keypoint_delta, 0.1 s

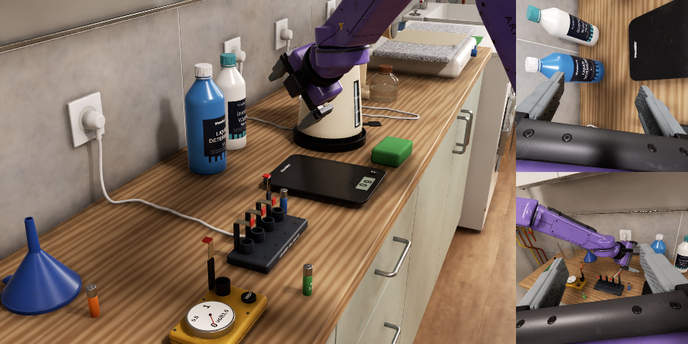R 394 77 875, -100 7 1, 1 -4 100, 94. L 59 319 1021, -31 63 71, 49 75 -45, 94. Camera 528, 0 41 91, 100 1 0

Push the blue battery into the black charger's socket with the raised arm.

R500500500 L512508519513491517435535429
